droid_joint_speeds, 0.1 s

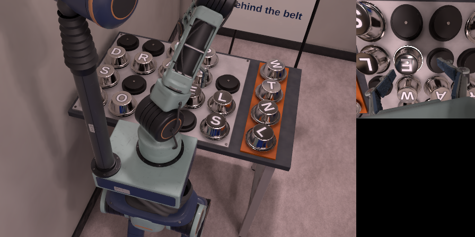R joints 34 30 43 126 -35 36 19, 415 18 76, 1 0 -100, -27 96 0, 126. Torso joints 359. Base. Camera -604 -212 1127, 62 15 -77, 27 -96 3

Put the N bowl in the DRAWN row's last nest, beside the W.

[0.60, -0.04, -0.15, -0.01, 0.10, -0.07, -0.51, 0.09, 0.000, 0.000, 0.000, 0.00]
